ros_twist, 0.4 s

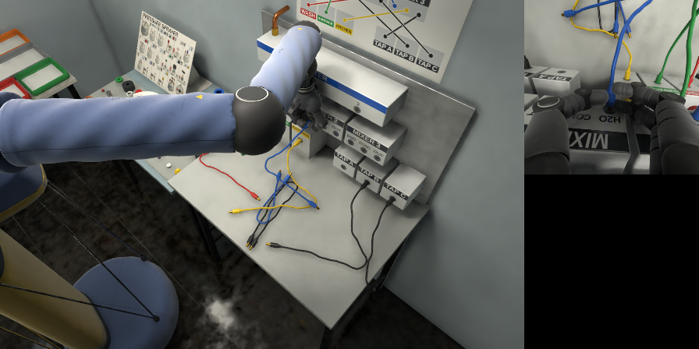R 913 -339 1024, 12 2 -99, -16 99 0, 5, tips 0 -16 159, 15 10 160, -15 14 160. Base. Camera 255 -969 1961, 35 49 -80, 76 -64 -6

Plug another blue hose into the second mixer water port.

twist: {linear: {x: -0.003, y: -0.001, z: -0.002}, angular: {x: 0.00, y: 0.00, z: 0.00}}
gripper: {position: 0.009}
thumb: {thumb_x: 0.000, thumb_y: -0.027, thumb_z: 0.013}
index: {index_x: 0.000, index_y: 0.023, index_z: 0.010}
middle: {middle_x: 0.000, middle_y: 0.022, middle_z: 0.008}
cmd_vel: {linear: {x: 0.000, y: 0.000}, angular: {z: 0.000}}
